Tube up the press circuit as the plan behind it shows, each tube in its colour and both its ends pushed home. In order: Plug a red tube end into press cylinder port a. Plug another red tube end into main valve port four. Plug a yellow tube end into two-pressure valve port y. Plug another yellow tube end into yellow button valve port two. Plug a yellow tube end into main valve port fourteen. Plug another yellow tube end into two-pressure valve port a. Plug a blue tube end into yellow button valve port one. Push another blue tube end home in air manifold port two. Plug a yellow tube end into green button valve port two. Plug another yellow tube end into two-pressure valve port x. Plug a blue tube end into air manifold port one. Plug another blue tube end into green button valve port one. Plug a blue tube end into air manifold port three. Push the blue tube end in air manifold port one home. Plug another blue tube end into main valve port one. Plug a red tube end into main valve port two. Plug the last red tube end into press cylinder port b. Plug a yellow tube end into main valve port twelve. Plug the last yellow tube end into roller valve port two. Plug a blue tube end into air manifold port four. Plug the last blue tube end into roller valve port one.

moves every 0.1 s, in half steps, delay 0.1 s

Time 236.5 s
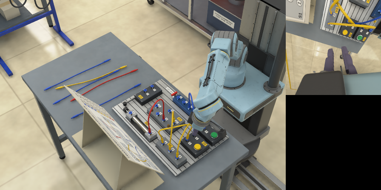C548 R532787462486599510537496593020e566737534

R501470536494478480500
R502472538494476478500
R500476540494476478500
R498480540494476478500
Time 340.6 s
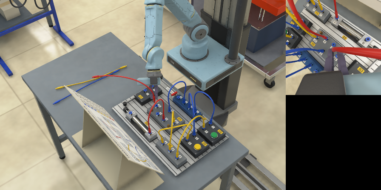C548 R496816531499575434400505507008e507726629

R514544477505500508500
R510542481
R507534489
R504524496500500502500
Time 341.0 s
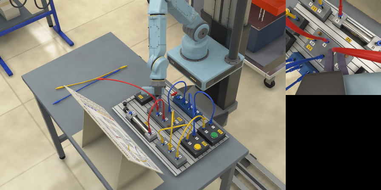C548 R499825526497577436400501506008e508729617

R502512500
hold
hold
hold
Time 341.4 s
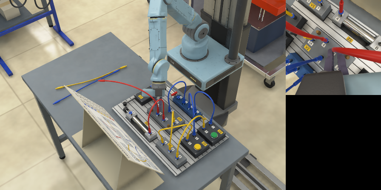C548 R500828525496577436400500507008e508730615

hold
hold
hold
hold
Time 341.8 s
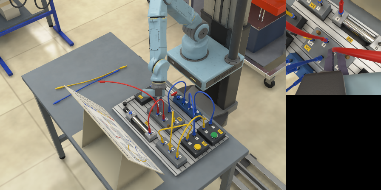C548 R500828525496577436400500506008e508730615

hold
hold
hold
hold
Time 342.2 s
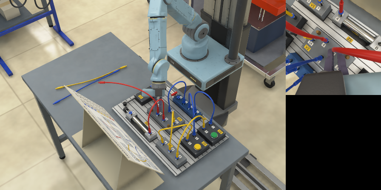C548 R500828525496577436400500506008e508730615

hold
hold
hold
hold
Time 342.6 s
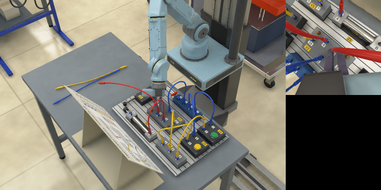C548 R500828525496577436400500506008e508730615

hold
hold
hold
hold
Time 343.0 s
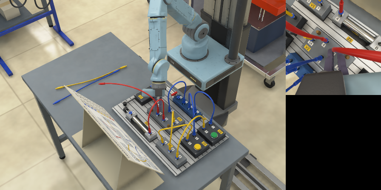C548 R500828525496577436400500506008e508730615

hold
hold
hold
hold
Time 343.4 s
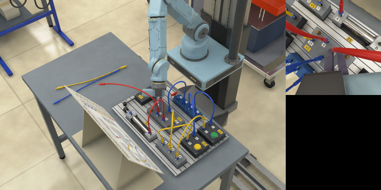C548 R500828525496577436400500506008e508730615

hold
hold
hold
hold
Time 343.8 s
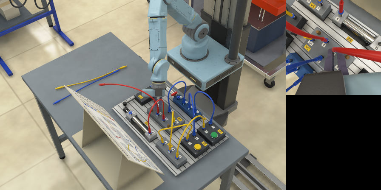C548 R500828525496577436400500506008e508730615

hold
hold
hold
hold
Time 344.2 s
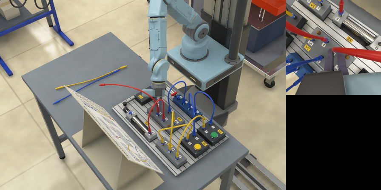C548 R500828525496577436400500506008e508730615

hold
hold
R498502500
R496504502
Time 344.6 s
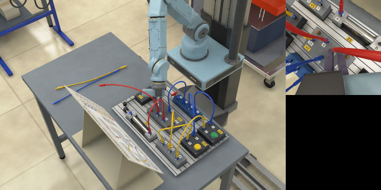C548 R500828525496577436400500506008e508730615

hold
hold
hold
hold
R500502500
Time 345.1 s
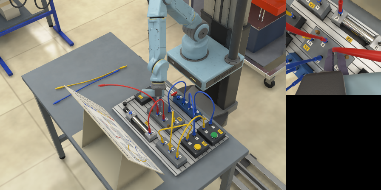C548 R499828526496577436400500506008e507730615

R500504500
R500506500
R502506500
hold
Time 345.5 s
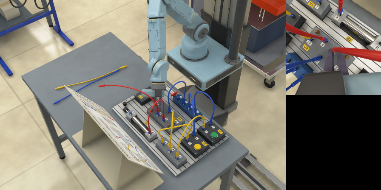C548 R499829526496577436400500506008e507731615

hold
hold
hold
hold
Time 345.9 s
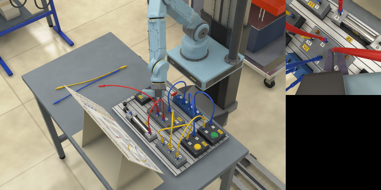C548 R499829526496577436400500507009e507731615

hold
R500508500
R500514500
R500516498
R500516498
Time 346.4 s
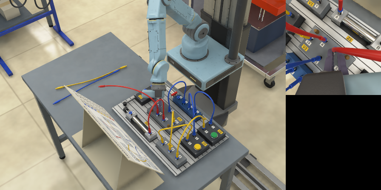C548 R499830526496576435400500506008e506731614

R500518498
R500520498
R500520498
hold
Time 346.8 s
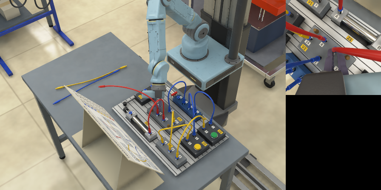C548 R499831526496576435400500506008e506732614

hold
hold
hold
hold
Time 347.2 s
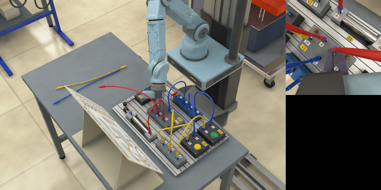C548 R499831526496576435400500507008e505732614

hold
hold
hold
hold
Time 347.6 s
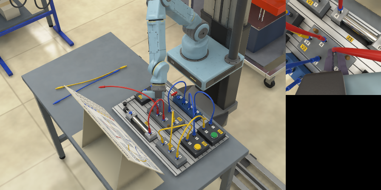C548 R499831526496576435400500507008e505732614

hold
R500506500
R500500500
R500498500
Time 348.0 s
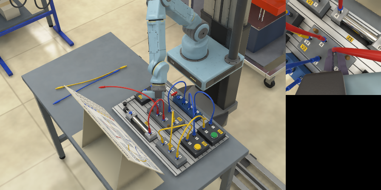C548 R499831526496576436400500507008e506732614

R500496500
hold
hold
hold
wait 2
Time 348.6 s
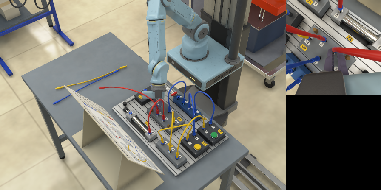C548 R499831526496577436400500506008e506732614

R500494500500500500515
R500494500498500500509
R500496502
hold
R503494508502500500500
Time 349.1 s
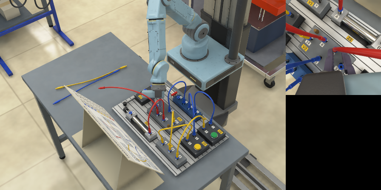C548 R499830526496576436400500506018e506732614

R508478519
R507462535504496502500
R499452550508492501500
R485450560510490499500
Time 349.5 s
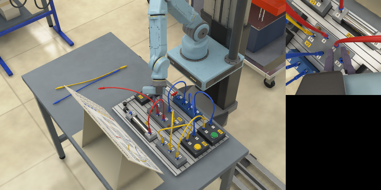C548 R500826530496578437400500505018e509728619

R468460565512488499500
R456472568514486501500
R453478573514486503500
R453482573516486504500
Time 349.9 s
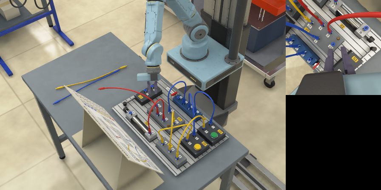C548 R494817544501583444400499497018e509723634

R450484569519484508500
R452484563519484514508
R455486554518484518500
R458488544516486523500
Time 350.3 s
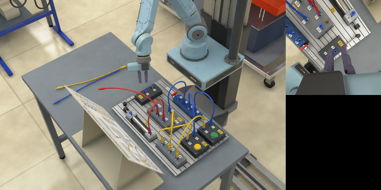C548 R484813559501590456401493485019e511720643

R456492540514488525500
R457492536514488525500
R455494532514490525500
R454494526512490525500
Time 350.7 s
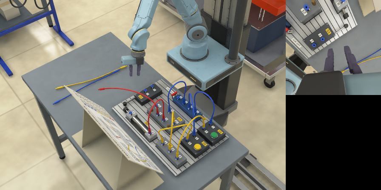C548 R474811569489593466406479473026e516718644

R454492522513488527500
R452494521515490527500
R453494516514490525500
R455496512512490525500
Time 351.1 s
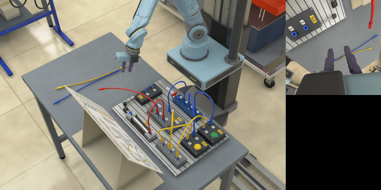C548 R464809574472592474414464463026e519717642

R454496506512488525500
R454496500512488525500
R453498496513490527500
R452500484513490527500
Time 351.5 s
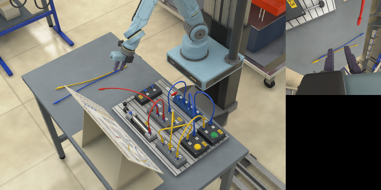C548 R453808576458588479426453452026e519717638

R449502471512490523500
R452508456510492517500
R459514444507496511500
R469514443503498508500
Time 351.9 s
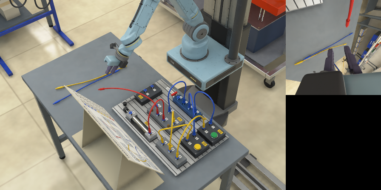C548 R443809570445582483438446442026e515721630

R480510458
R489504473500500502500
R495502488
hold
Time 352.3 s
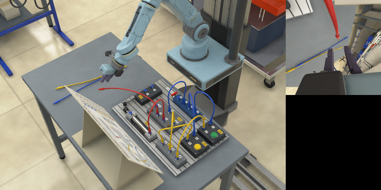C548 R437811560442580484441445441026e510726622

hold
R493508495500498498500
R485516489
R478526482498498498500
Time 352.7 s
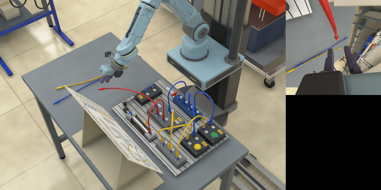C548 R437812559442580484441445441026e509727622

R482530478498498498500
R486524481
R493516487
R495508492
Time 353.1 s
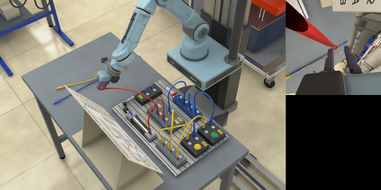C548 R433818555444581483441446440026e504732617

hold
hold
R502498500500500500474
hold
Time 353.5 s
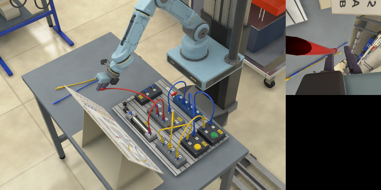C548 R432819554443581483441446440026e503732617

R500500500
hold
hold
hold
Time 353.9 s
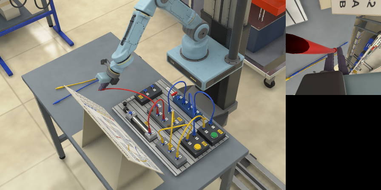C548 R432819554443581483441446440008e503732617

hold
hold
R504498496495500494500
R507496491491500487500
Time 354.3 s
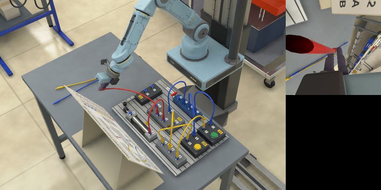C548 R432819554443581483441446440008e503732617

R511494485488500481500
R516492480486498477500
R518492476484498475500
R516494476482498476500
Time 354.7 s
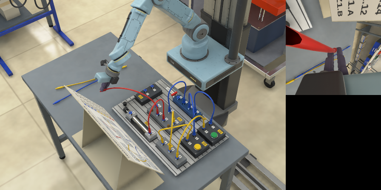C548 R435817551455586475434449445008e499733622

R516496476483500473500
R518496478483500473500
R520496476483500473500
R522498478486500475500
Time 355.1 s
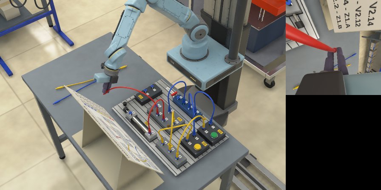C548 R439816546472589464425456451008e491736628

R524500478488500475500
R526502479487500473500
R528502479487500471500
R530504479487502473500
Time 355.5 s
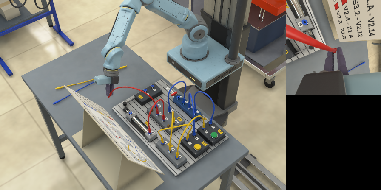C548 R445816541492588454416468455008e483743633

R534504475487502473500
R542504472487502473500
R551512469489502473500
R561522468491502473500
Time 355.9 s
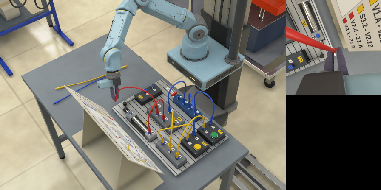C548 R453817535508584446411482459008e478748634

R563534470492502477500
R556540477494502480500
R537538487497502486500
R518532494497500490500
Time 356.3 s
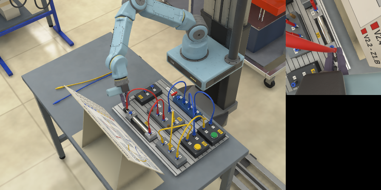C548 R466824529521578441408496461008e475754632

R506518499
hold
hold
R498502504502500502500
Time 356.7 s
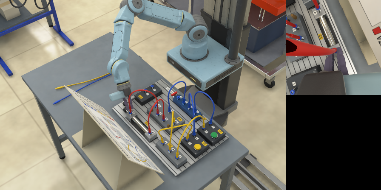C548 R467828529524577441408498461008e473756632

R499506506504500504500
hold
hold
hold
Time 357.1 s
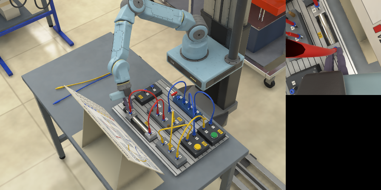C548 R467828529522578442408497461008e474755631

R500504500
R500506500
R500508500
R500508500
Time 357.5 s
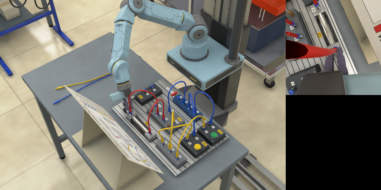C548 R467829529522578442408497461008e474755631

hold
hold
R500508500
R500514500
R500518498
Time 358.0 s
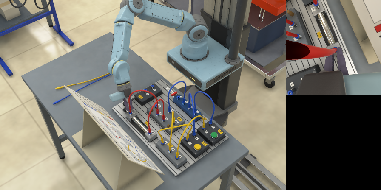C548 R467830529522578442408497461008e473756631

R500518498
R500520498
R500522498
R500522498
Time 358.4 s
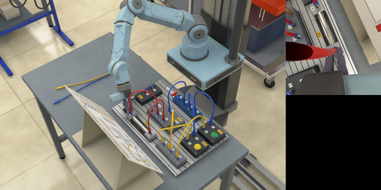C548 R467831529522578441408497461008e473756631

hold
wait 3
R500508498
R500502498
R500498498
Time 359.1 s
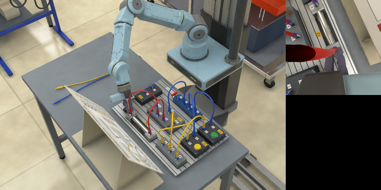C548 R467832529522578442408497461008e473757631

R500496498
hold
hold
hold
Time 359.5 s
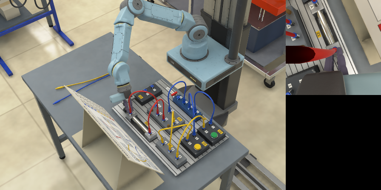C548 R467832529522579443408498461008e473756631

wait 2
R500496498500500500514
R500496498500500500512
hold
R498498500
R497490508500502500500
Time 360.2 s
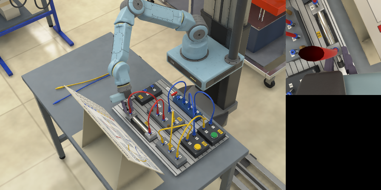C548 R467831529523579443408498461020e473756630

R496474522502504502500
R494458539506508501500
R487448557512512501500
R484450564516516501500
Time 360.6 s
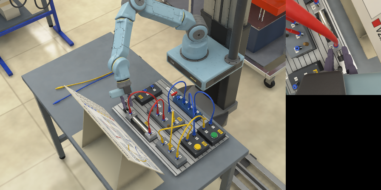C548 R466826534520580444407498464020e476751634

R485464560520520502500
R487476553524524502500
R489482551524524502500
R490488547524522502500
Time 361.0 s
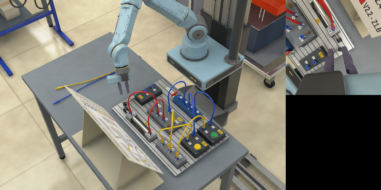C548 R463817547511588454402501478020e487738639

R490492547526522502500
R492494547526524502500
R492494547524524502500
R492496545524522500500
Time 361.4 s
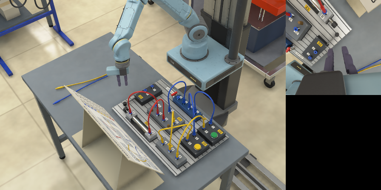C548 R461815558503595470400502497020e496730637

R492500545526522498500
R494502545526522496500
R494504547524524494500
R494504549523524492500
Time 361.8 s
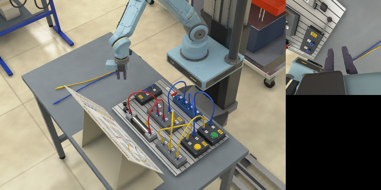C548 R459815569501599489401503517020e502727634

R494506549523522492500e494504497
R496506547523520490500
R496508549525522490500
R498510546523522492500
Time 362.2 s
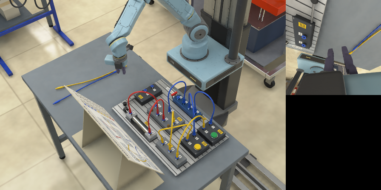C548 R458816580508599506406505534020e500728633

R498512544523522492500
R496512545523520490500
R496512545523520490500
R496512545523522490500
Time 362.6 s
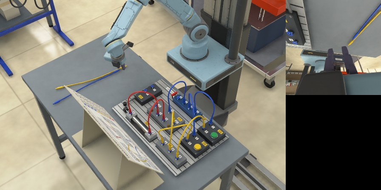C548 R457818590517596522414504551020e498730631

R498512542523522488500
R496514545521522486500
R496512545519524486500
R496512549519524484500
